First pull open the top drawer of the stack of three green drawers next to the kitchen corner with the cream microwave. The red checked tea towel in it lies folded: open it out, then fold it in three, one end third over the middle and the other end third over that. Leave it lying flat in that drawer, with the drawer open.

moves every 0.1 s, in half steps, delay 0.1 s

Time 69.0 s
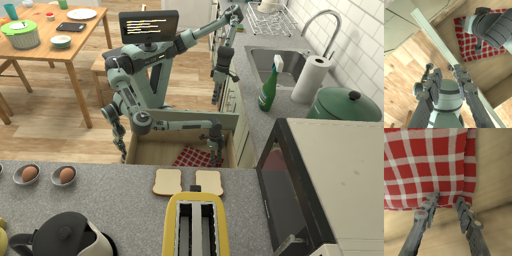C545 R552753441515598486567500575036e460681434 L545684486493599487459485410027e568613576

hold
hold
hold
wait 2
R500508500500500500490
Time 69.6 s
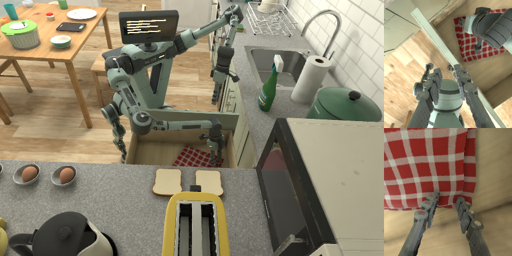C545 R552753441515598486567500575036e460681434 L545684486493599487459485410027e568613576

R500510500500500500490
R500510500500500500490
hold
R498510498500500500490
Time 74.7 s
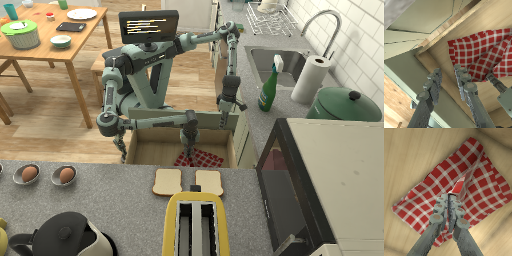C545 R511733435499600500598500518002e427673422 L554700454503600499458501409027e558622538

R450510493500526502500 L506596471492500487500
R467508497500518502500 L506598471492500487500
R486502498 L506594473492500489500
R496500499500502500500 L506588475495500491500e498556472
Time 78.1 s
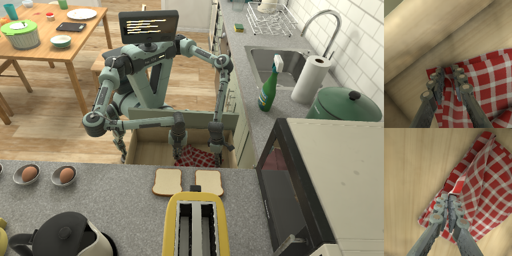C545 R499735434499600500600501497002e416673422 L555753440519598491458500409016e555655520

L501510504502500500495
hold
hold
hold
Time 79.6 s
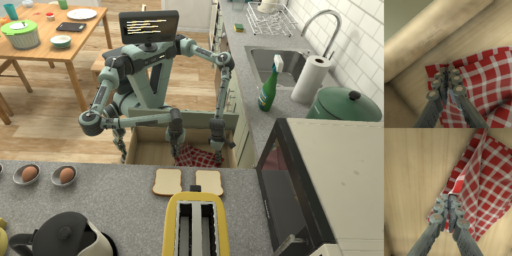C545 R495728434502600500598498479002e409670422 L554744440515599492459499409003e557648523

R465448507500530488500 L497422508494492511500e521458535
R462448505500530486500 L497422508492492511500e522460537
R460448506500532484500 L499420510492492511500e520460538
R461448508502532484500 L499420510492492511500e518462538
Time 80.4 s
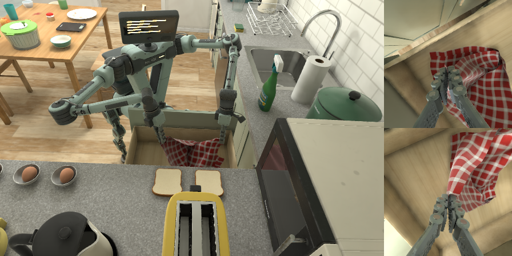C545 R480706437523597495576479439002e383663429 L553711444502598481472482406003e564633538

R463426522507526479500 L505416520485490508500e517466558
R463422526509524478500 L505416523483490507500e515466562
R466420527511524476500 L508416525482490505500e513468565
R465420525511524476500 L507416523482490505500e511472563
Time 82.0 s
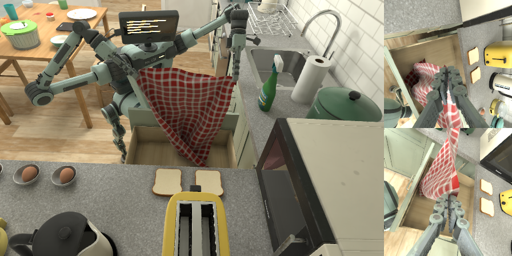C545 R452632459575564482502471404002e356657447 L558632464499577436499436423003e568613583

R496394527503508479500 L503396520488500500500e484478512
R496396527503508479500 L503398520488500500500e485480508
R496398527503508479500 L503400520486500500500e485480506
R494404527503508479500e547434489 L503406520488500500500e484480502
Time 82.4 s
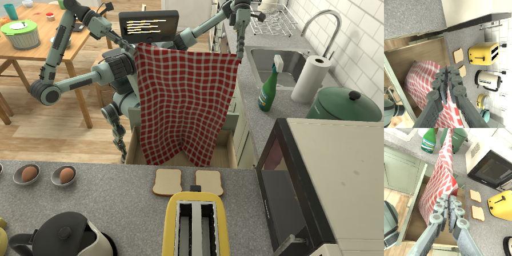C545 R451609465582553479492474404002e371645437 L559609469499570429499429430003e564608587

R495424521502506484500e530448500 L502424516490500499500e486482500
R498450514501504490500 L501450508
R501476506501502494500 L500476502496498501500
hold
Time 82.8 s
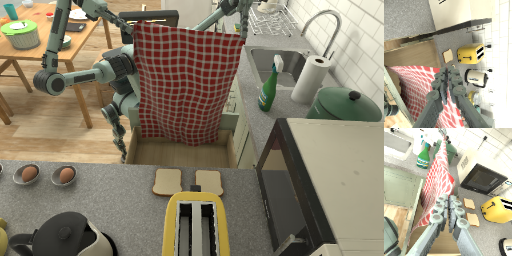C545 R450593470587543476485476404002e380633436 L559593472499565424499424435003e561604587

hold
hold
hold
hold
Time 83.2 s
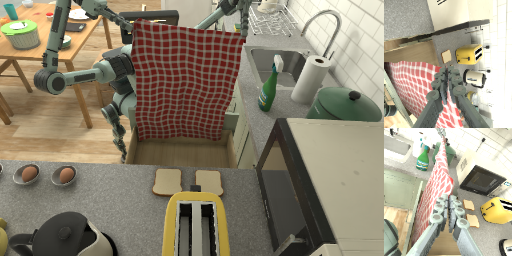C545 R450592470587542476484477404002e380633436 L559592472499564423499423436003e561604587

hold
hold
hold
hold
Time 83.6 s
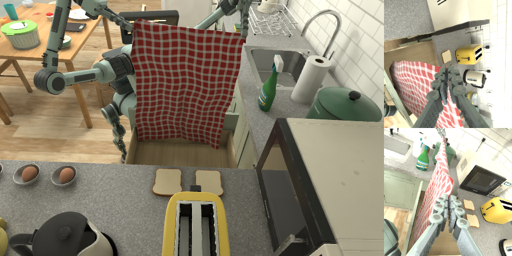C545 R450592470587542476484477404002e380633436 L559592472499564423499423436003e561604587

hold
hold
hold
hold
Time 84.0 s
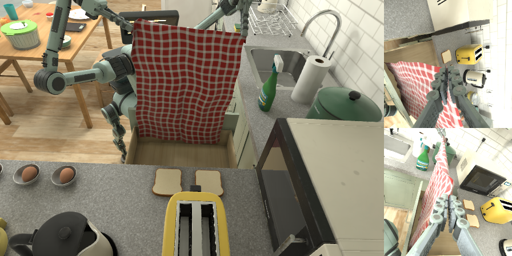C545 R450592470587542476484477404002e380633436 L559592472499564423499423436003e561604587

hold
hold
hold
hold
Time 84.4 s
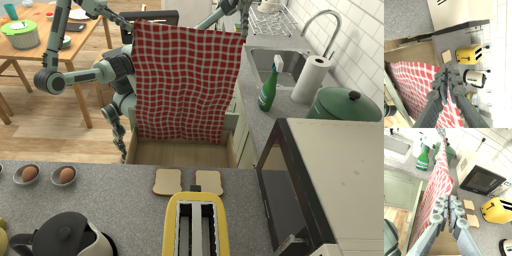C545 R450592470587542476484477404002e380633436 L559592472499564423499423436003e561604587

hold
hold
hold
hold
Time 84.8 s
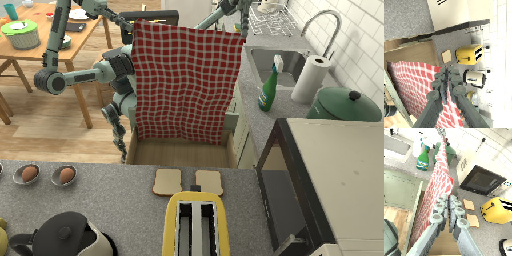C545 R450592470587542476484477404002e380633436 L559592472499564423499423436003e561604587

hold
hold
hold
hold
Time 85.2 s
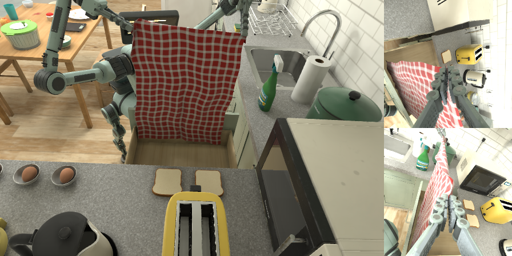C545 R450592470587542476484477404002e380633436 L559592472499564423499423436003e561604587

hold
hold
hold
hold
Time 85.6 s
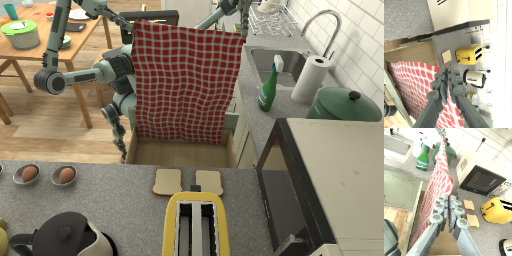C545 R450592470587542476484477404002e380633436 L559592472499564423499423436003e561604587

hold
hold
hold
hold
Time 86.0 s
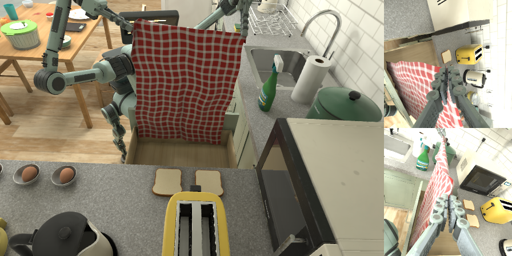C545 R450592470587542476484477404002e380633436 L559592472499564423499423436003e561604587

hold
hold
hold
hold
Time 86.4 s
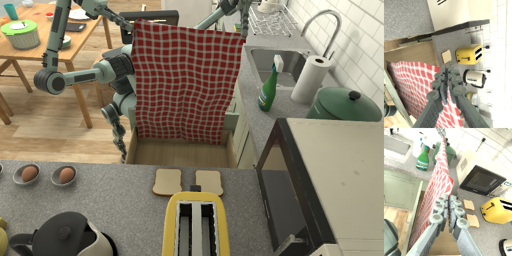C545 R450592470587542476484477404002e380633436 L559592472499564423499423436003e561604587

hold
hold
hold
R500502498 L500502500
R501514494 L501510494
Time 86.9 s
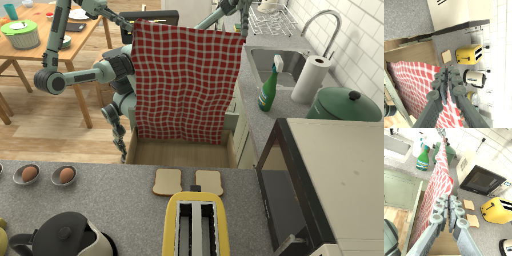C545 R450592470587542476484477404002e380633436 L559592472499564423499423436003e561604587

R502528486 L504524485
R502546471498500502500 L504540469
R502560457499498504500 L504550455
R500560443501500504500 L504552441
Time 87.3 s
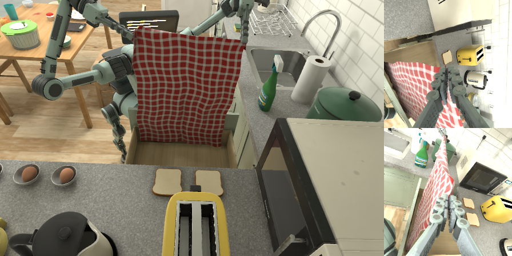C545 R451600466587543475485476404002e375640436 L560598467499564423500423436003e563606586

R498550432503500504500 L500548431e502504459
R497544426503500504500 L500544427e497502452
R497544426501500504500 L500544427e499506450
R498548432501502504500 L500550433e502510455
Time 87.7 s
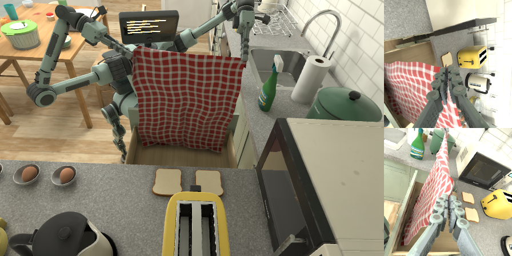C545 R451611451586546477486477404002e360654443 L560609452499565424499424435003e564607577

R500552441501502504500 L500554443e505512463
R499558452501500506500 L499558454e506516473
R498562460501500506500 L501560462
R499562466501500506500 L499564468
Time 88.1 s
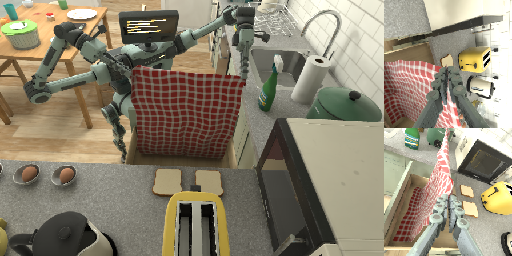C545 R451623439584549477487477404002e349660455 L560621440499564424500424436003e564610568

R499560476503500508500 L499560478
R499552506503500508500e487512524 L501552508
R499542538503498508500 L502544540e519512548
R501536564505498509500 L502538566e520510570
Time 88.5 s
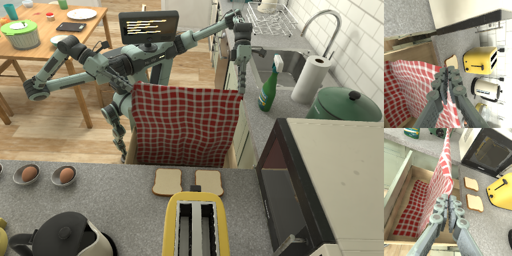C545 R451636437581554478489478403002e344663463 L560634439499564423499423436003e567615567

R501536575506496511500 L501534577e519514578
R502538568506494513500 L502542570e516520570
R502542556509492517500 L500544559504502499500
R503548534509492523500 L501552534
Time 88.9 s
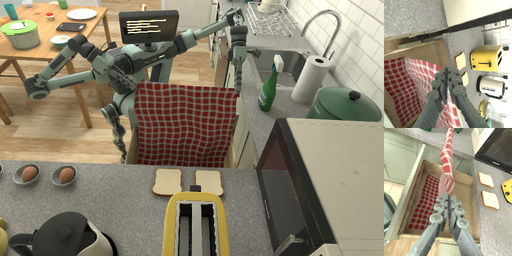C545 R451645453576563484494482402002e342664466 L560644455499564423499423436003e572619585

R503552510508494527500 L501556508506500501500
R504546475497500525500 L501550476
R503536449487506520500 L498536448504500499500
R500528429478512517500 L497528426e491492426
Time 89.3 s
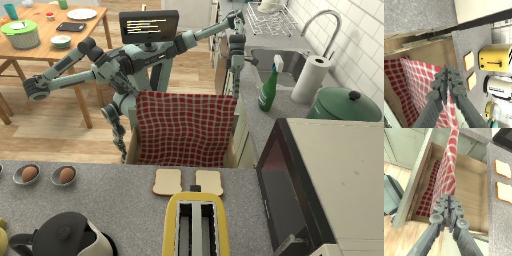C545 R452655450563576483498480402002e346661460 L560654451499567425499425433003e573621581

R500522417474516514500 L500522413e488494417
R502520415471516512500 L499522411e487504413
R502524417470516514500 L499524411e486510415
R501540423474516518500 L498540419e487518423
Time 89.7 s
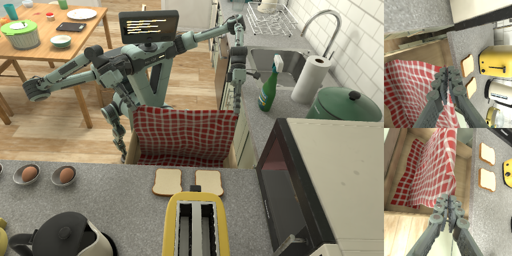C545 R452660434553577465492463407002e348659457 L560659435499567426499426433003e571621567

R502558429479516523500 L499558425e488526431
R503574437484514527500 L500574433e491534437
R504582441486512528500 L501584439e491540441
R504586445488512528500 L500588443e488538445
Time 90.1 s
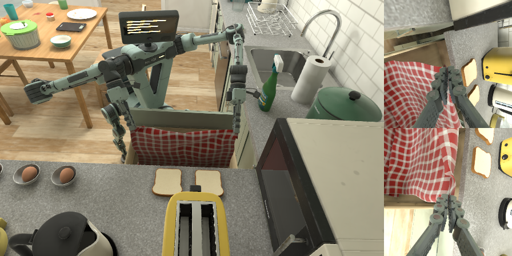C545 R453674419534579449490449415002e352658451 L559673419499567426499426433003e568627550

R505586449486512528500 L498586448498498498500e486540447
R504586457482512529500 L500584456495496495500e487536453
R503586465480512527500 L499584464495496493500e486532460
R504584471481512525500 L500582470495496493500e482526460
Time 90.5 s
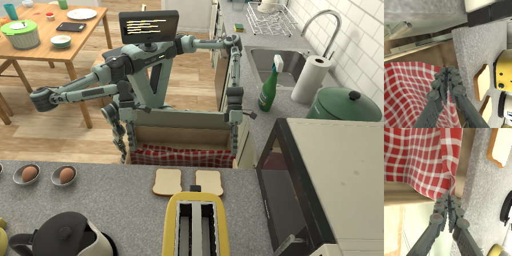C545 R454693408512578438496438421002e361661442 L559692408502566425498425434003e565636538

R504582473489510524500 L498584470497496490500e478526461
R504578473503508522500 L500580474498496488500e474522457
R503572475515506518500 L499574478501494490500e469518456
R501554482516504512500 L500554484501496492500e478516471
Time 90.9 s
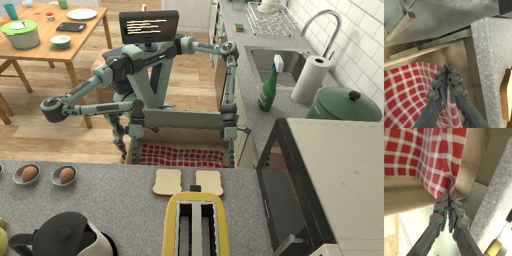C545 R454712401492577437502437422002e374668433 L559712401509565424494424435003e559643527

R502534488513502506500 L499536490499498494500e492522485
R501518496 L499516496499498496500e499518494
R500506500502500502500 L500506498e500508498
Le500502498
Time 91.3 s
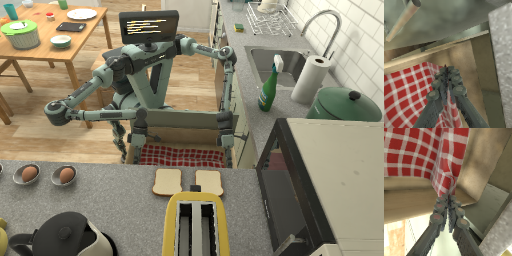C545 R455717400489581442503442419002e376669432 L558717399512564424493425435003e558646525

R500498500
hold
hold
hold
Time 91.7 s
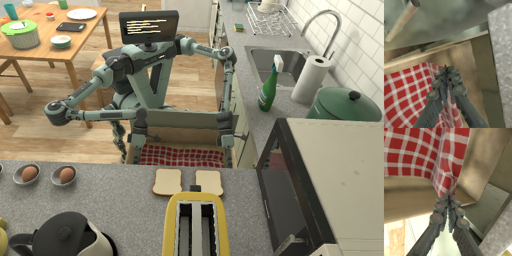C545 R455717400489581442503442418002e376669432 L558717399512564424493425435003e558646525

hold
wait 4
R500520512505502503500 L501524510508500501500
R500542528509502505500 L501548520516498502500
R502556540515504506500e517508491 L500562528525498503500
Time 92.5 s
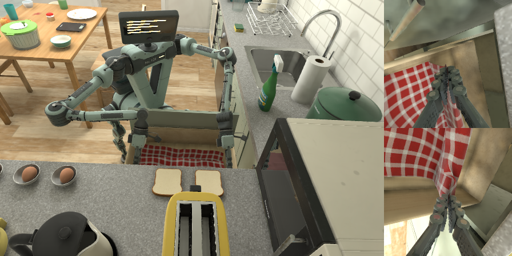C545 R455720402488582444503444417002e377670432 L559720401512568427493427432003e558647525

R503556548521504507500 L499560538529498504500
R503552552525504506500 L500552544533498503500e495512493
R500548555529504504500 L500546544535500501500e490510487
R500542555531504502500 L498540545535500501500e490514487
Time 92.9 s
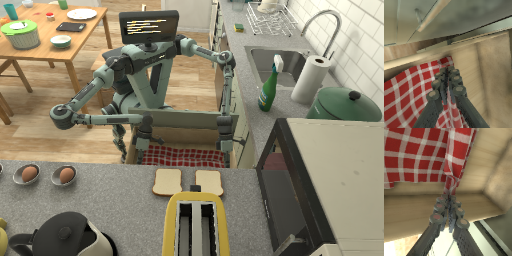C545 R455732412482589458503458409002e381672430 L559732409512582444496444417003e558651523

R502538556531504504500 L499540549533498501500e490512487
R502534556533504503500 L503534550533498503500
R500532555535504503500 L503530550533498503500
R502530552533504501500 L501528548533498503500
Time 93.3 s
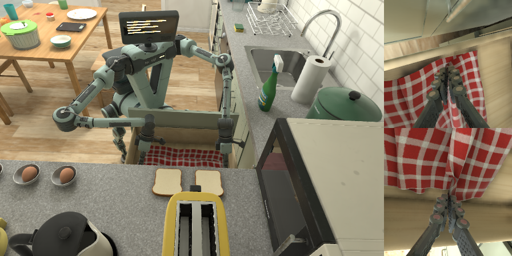C545 R455740425479596481501481402002e383675429 L559740420510594467497467406003e556654521

R503530548529502502500 L500530542529500502500
R501534534518502501500 L500534530522500501500
R499536520510502499500 L501538518516498500500
R498534512506500497500 L497534510510498501500
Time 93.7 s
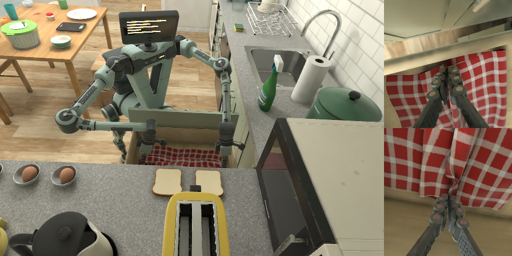C545 R456747434478598499499498400002e385677429 L559747428509598485498485401003e553658518

R499526506 L499524506506500499500
R501514504 L501514504
hold
R500502500
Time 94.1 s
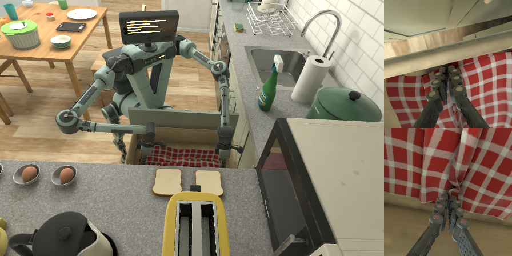C545 R456752435479598500499500400002e385679430 L559752430509599489498489401003e551662516

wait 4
L502500498
hold
hold
hold
R500502500500500500534 L502502500500500500533
hold
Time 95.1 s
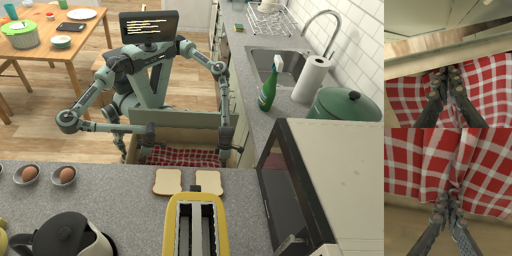C545 R456752435479598500499500400002e385679430 L559752429509599489498489401003e551663516

hold
L500500500
hold
hold
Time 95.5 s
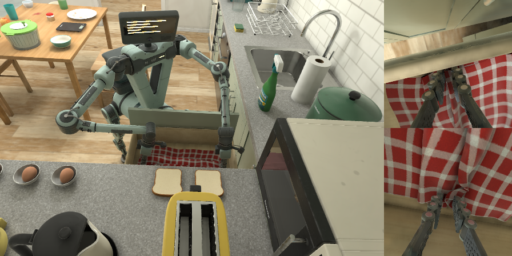C545 R456752435479598500499500400034e385679430 L559752429509599489498489401026e551663516

hold
hold
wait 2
R500500502 L501500504
R499500508 L499500508
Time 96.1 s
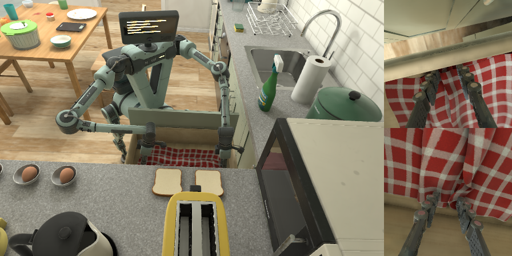C545 R456752435479598500499500400037e385679430 L559752429509599489498489401036e551663516

R500496514 L500498514
R500492516 L501494518e514482510
R501482520 L501482522e516468514
R499464524 L499464524
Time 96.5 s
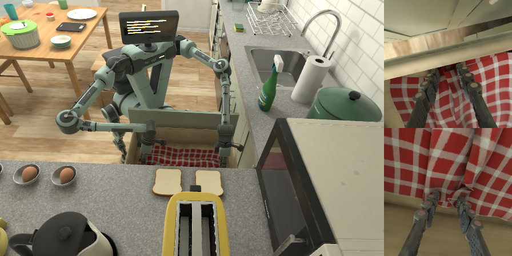C545 R456751438479598500499500400037e385679430 L559751433509599489498489401036e553660518

R499454536 L500454530504500497500
R498458557503500504500 L500456544507498493500
R499466575501500506500 L498464557510498488500
R499470591501500508500 L497468565512500484500
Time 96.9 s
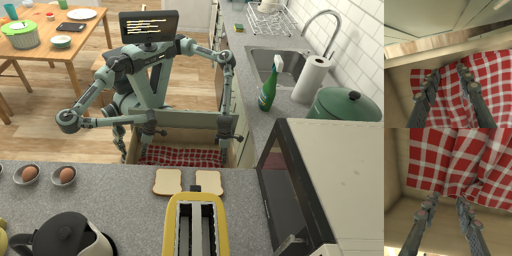C545 R455742448478598500499500400037e385678429 L559742441513599492499492400036e558650524

R498476585501500508500 L496474559512500486500
R497482565501500506500 L497482547510498488500
R498490541 L498490529507498493500
R498496516 L500496512
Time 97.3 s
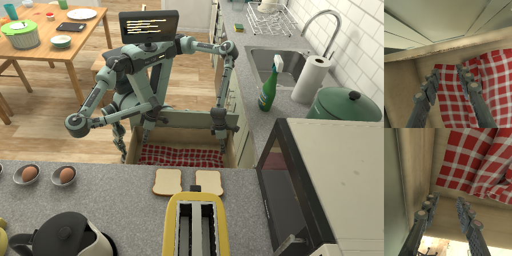C545 R455737465474596500499499400037e395681427 L559737453524597499499499400036e559639528

R501500504502500502500
L500500500502500500500
hold
hold
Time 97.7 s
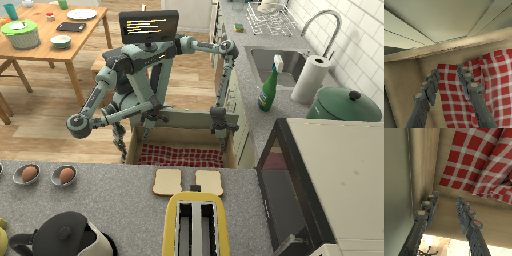C545 R455737466473596500499500400037e396681426 L559736453524597500499500400036e559639528

hold
L498502500
hold
L498500500
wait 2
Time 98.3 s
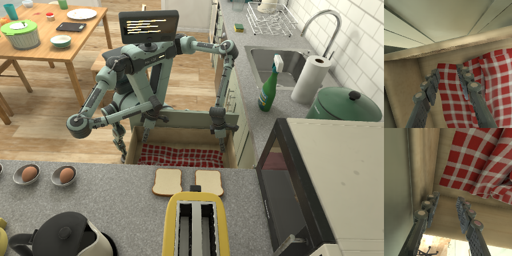C545 R455737466473596501499500400037e396681427 L558737453524597500499500400036e559639528

hold
R504500487500500498500 L499500496500506502500
R508500469499500496500 L497502492500512502500
R514500445501502492500 L494502487501520504500
R520498426500500488500 L493502483499528506500
